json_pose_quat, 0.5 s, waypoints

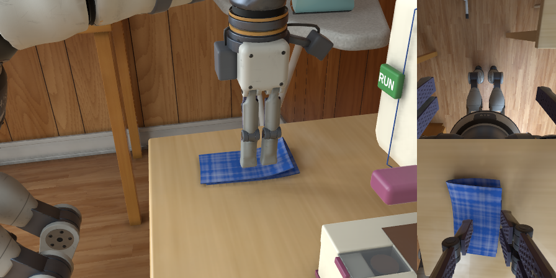R 505 -328 49, 0 10 -99, 1 -99 -10, 36. L 343 -8 271, 0 0 -100, 0 -100 0, 120. Camera 397 -785 313, 9 87 -48, 99 -13 -6
{"right": {"position": [0.505, -0.328, 0.049], "rotation": [0.051, -0.999, -0.003, 0.002], "gripper": 0.036}, "left": {"position": [0.343, -0.008, 0.271], "rotation": [0.000, -1.000, 0.000, 0.000], "gripper": 0.120}}

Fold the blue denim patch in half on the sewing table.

{"right": {"position": [0.543, -0.303, 0.054], "rotation": [0.002, -1.000, -0.003, 0.000]}, "left": {"position": [0.344, -0.008, 0.271]}}
